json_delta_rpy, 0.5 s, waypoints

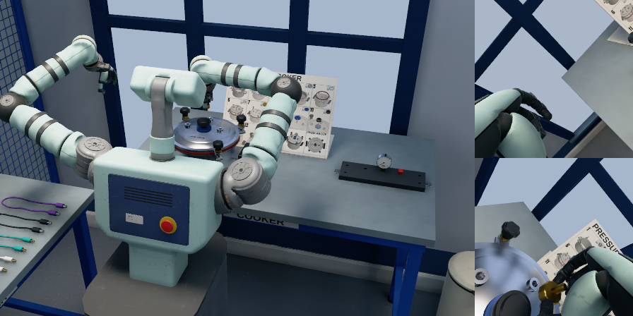R 518 38 1096, 0 0 -100, 99 15 0, 11, tips 14 22 91, 14 55 92, 6 37 53. L 474 381 1141, -1 0 -100, -100 0 1, 37, tips 13 -5 95, 13 -73 96, 6 -36 62. Base. Camera -1067 -563 1924, 82 25 -52, 29 -96 -1

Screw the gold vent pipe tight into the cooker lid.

{"right": {"position": {"x": -16.3, "y": 67.2, "z": -37.5}, "rotation": {"roll": 0.6, "pitch": -0.2, "yaw": 1.7}, "grip": 0.00, "thumb": {"thumb_x": 0.4, "thumb_y": 6.5, "thumb_z": -2.7}, "index": {"index_x": 1.2, "index_y": -8.0, "index_z": -3.0}, "middle": {"middle_x": 0.0, "middle_y": -0.4, "middle_z": 0.3}}, "left": {"thumb": {"thumb_x": 0.2, "thumb_y": 0.6, "thumb_z": 0.4}, "index": {"index_x": 0.0, "index_y": 0.0, "index_z": -0.1}, "middle": {"middle_x": 0.0, "middle_y": -0.1, "middle_z": -0.6}}, "base": {"forward": -0.1, "left": 0.0, "turn_left": 0.0}}
